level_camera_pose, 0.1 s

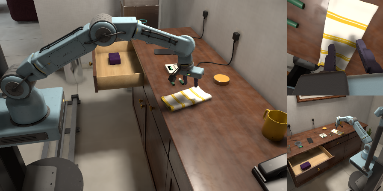R 203 580 938, 18 97 14, 83 -8 -56, 40. Base. Camera 815, 0 57 82, 100 -1 0
R551645484518597514583492444040 B500500500

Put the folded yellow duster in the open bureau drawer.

R547645482515598513590492458040
